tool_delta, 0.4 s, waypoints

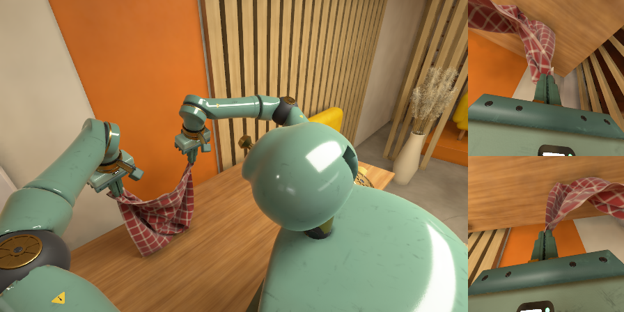R -175 382 662, -24 93 28, -69 4 -72, 2. L -362 378 493, -25 93 28, -56 9 -82, 2. Base. Camera 1477, -3 50 87, 100 6 0

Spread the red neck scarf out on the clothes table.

R498501497500500500498 L501503495500500500498 B500501500
